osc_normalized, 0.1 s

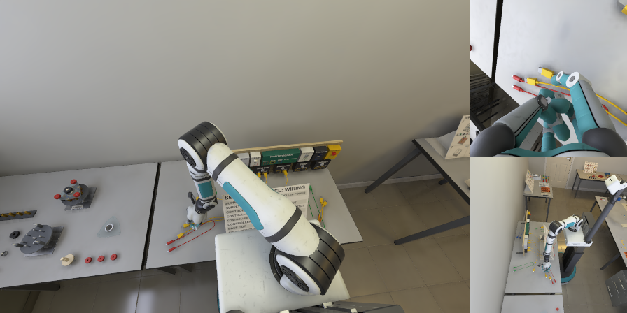R 354 363 862, -4 48 -88, -51 -77 -39, 26, tips 0 32 87, 19 -7 147, -2 -9 125, -12 17 147, 18 5 103. Base. Camera 15 178 1848, 59 -9 -80, -14 -99 0

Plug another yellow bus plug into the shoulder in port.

[0.002, 0.048, -0.069, 0.000, 0.001, 0.054, 0.62, 0.000, 0.000, 0.000, 0.000, 0.000, 0.000, 0.000, 0.000, 0.000, 0.000, 0.000, 0.000, 0.000, 0.000, 0.000, 0.000, 0.000, 0.000]
